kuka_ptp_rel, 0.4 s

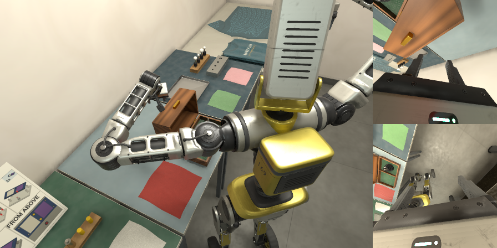R joints -9 136 37 91 -42 106 -152, 351 -306 468, 0 0 -100, -1 -100 0, 110. L joints 111 88 -95 128 -97 76 36, 412 339 265, 52 -6 -85, 9 100 -1, 57. Torso joints 464. Base. Camera -366 358 910, 67 -12 -73, -25 -97 -6

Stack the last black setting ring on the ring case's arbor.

R: PTP_REL {A1 -0.02, A2 -0.14, A3 -0.07, A4 0.25, A5 -0.09, A6 -0.19, A7 0.06}
L: PTP_REL {A1 3.85, A2 18.70, A3 -5.26, A4 -0.84, A5 7.46, A6 -6.16, A7 -31.06}
SET_torso({t1 1.3})
